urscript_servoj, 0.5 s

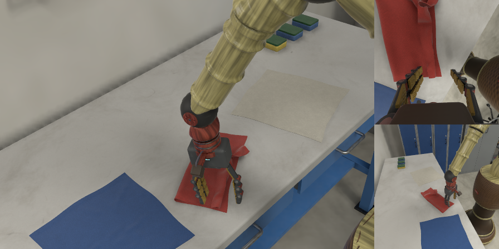R joints -12 19 36 95 -4 36 77, 509 91 38, -12 -7 -99, -87 -48 14, 80. Torso joints 324. Camera -5 592 868, 60 -49 -63, -68 -73 -8
servoj([-0.2119, 0.3383, 0.6362, 1.6656, -0.0774, 0.6296, 1.3406])
rq_move(100)
set_torso([0.324])

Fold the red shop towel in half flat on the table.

servoj([-0.2053, 0.3291, 0.6572, 1.6901, -0.0845, 0.5911, 1.3385])
